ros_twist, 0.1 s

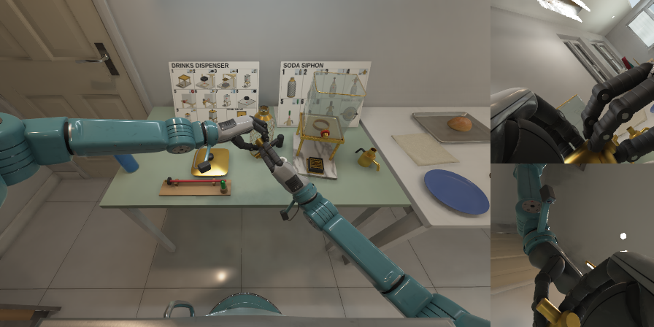R 496 -58 998, 90 43 1, -22 45 87, 18, tips 16 28 124, 21 60 125, 4 62 125. L 525 -44 1006, 20 -63 -75, -33 68 -66, 19, tips 15 -28 125, 21 -62 126, 4 -63 125. Base. Head 0 50. Camera 141 0 1370, 64 0 -77, 0 -100 0

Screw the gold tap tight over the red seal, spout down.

right_twist: {linear: {x: 0.000, y: 0.000, z: 0.000}, angular: {x: 0.00, y: 0.00, z: 0.00}}
right_gripper: {position: 0.003}
right_thumb: {thumb_x: 0.001, thumb_y: 0.016, thumb_z: -0.007}
right_index: {index_x: -0.002, index_y: -0.016, index_z: -0.011}
right_middle: {middle_x: 0.000, middle_y: 0.000, middle_z: 0.000}
left_twist: {linear: {x: 0.000, y: 0.000, z: 0.000}, angular: {x: 0.00, y: 0.00, z: 0.00}}
left_gripper: {position: 0.020}
left_thumb: {thumb_x: -0.016, thumb_y: 0.154, thumb_z: 0.045}
left_index: {index_x: 0.004, index_y: -0.117, index_z: 0.040}
left_middle: {middle_x: -0.001, middle_y: -0.046, middle_z: 0.015}
cmd_vel: {linear: {x: 0.000, y: 0.000}, angular: {z: 0.00}}
head: {pan: 0.00, tilt: 0.00}
